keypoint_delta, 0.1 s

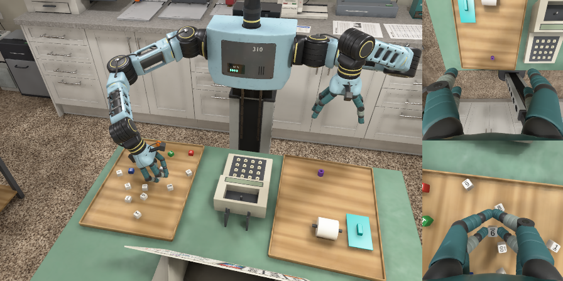R -208 850 799, 42 91 -4, -8 0 -100, 0, tips 19 -6 129, 19 5 130, -19 15 131, -19 -15 131. L 358 609 806, 0 100 0, -97 0 24, 112, tips 19 66 131, 19 -66 131, -19 -66 131, -19 66 131. Base. Camera 909, -2 66 75, 100 4 0

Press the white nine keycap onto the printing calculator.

R503495498499499506502499506t500510495i500484491m500480491r500520491 L500500500 B500500500
